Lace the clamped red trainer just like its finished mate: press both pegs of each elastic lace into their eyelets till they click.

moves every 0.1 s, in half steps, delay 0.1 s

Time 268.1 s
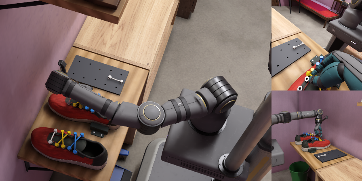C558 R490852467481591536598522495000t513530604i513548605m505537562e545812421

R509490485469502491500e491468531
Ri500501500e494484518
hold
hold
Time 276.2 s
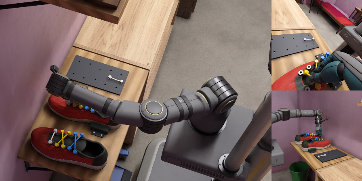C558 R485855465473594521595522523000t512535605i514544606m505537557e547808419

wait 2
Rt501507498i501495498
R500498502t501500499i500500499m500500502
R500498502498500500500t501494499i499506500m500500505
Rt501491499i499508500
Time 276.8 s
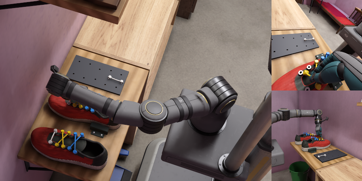C558 R485855465473594521595522524000t512535605i514545606m505537558e547808419

Rt501491499i499508500m500500504
Rt500495500i499504500
Ri500502500
hold
R500496502
R500492502
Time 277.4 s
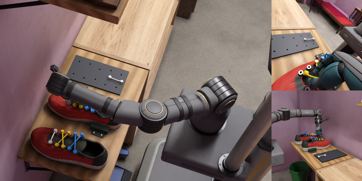C558 R485855465473594520595522523005t513526605i513552605m505537562e547808419

R500490502
hold
hold
hold
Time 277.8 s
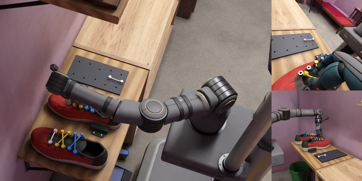C558 R485854465473594520595522523005t513526605i513552605m505537562e547807420

R499506506496492500500
R499514510494486499500
R499520510494486499500
R499520506
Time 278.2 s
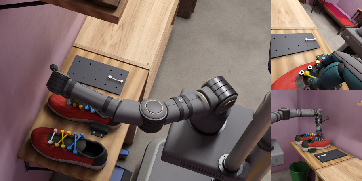C558 R484856465472595517594522527005t513526605i513552605m505537562e547807420

R500514504
R502508502
hold
hold
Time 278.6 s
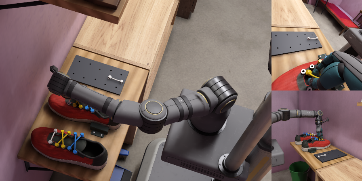C558 R484858466472595515593522529005t513526605i513552605m505537562e547808419

hold
Rt500504500i500497500
Rt500506500i500495500
Ri500495500
Rt500505500i501494500
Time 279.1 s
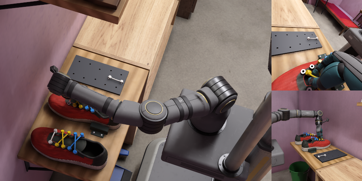C558 R484858466472595515593522529002t513529605i513550606m505537562e547808419

Rt500505500i501494500
Rt500505500i501494499
Rt500507499i501493498
Rt500508499i501493498
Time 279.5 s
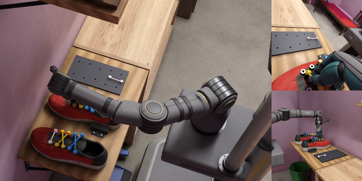C558 R484858466472595515593523529000t513532605i514546606m505537562e547808419

Rt500505498i501495498
Rt500507498i501492498m500500498
Rm500500497
hold
